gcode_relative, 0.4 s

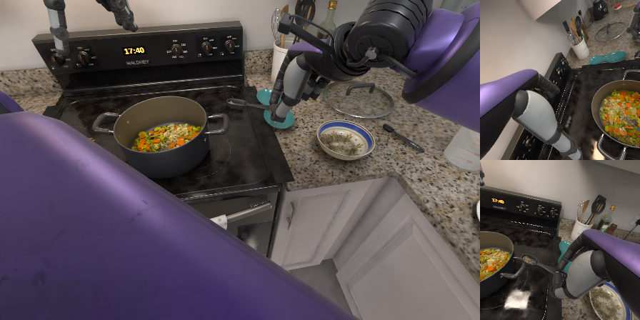R 616 289 166, -16 36 -92, 88 48 3, 0, tips 30 63 196, 31 99 198, 11 79 109, -17 75 98, -39 73 89. L 462 750 312, 0 1 -100, -100 0 0, 168, tips 26 19 216, 37 -182 218, 7 -183 219, -22 -184 213, -49 -181 180. Camera 120 46 547, 56 40 -73, 57 -82 -1

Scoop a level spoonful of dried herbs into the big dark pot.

T1 G91 G1 X-68.4 Y69.4 Z8.5 A-1.1 B4.9 C-3.2 S0.0
